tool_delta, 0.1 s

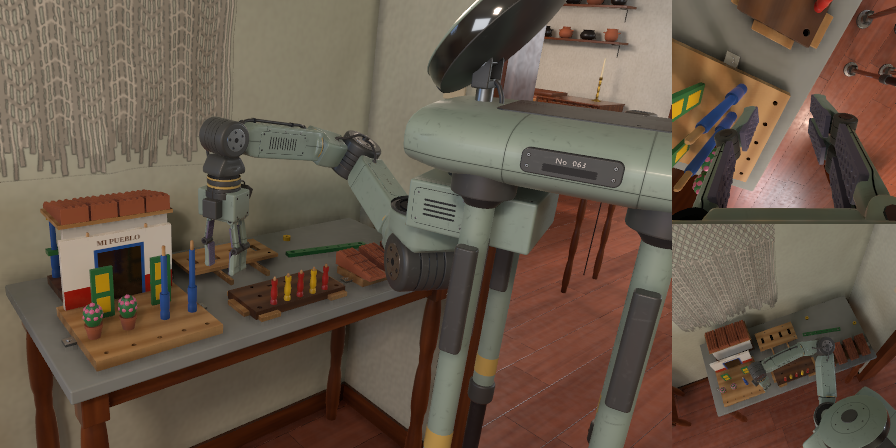R -189 458 1058, 1 100 0, 91 -1 -42, 52. Base. Camera 590, 2 33 94, 100 -7 0

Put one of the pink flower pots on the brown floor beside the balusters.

R455474497501499481500
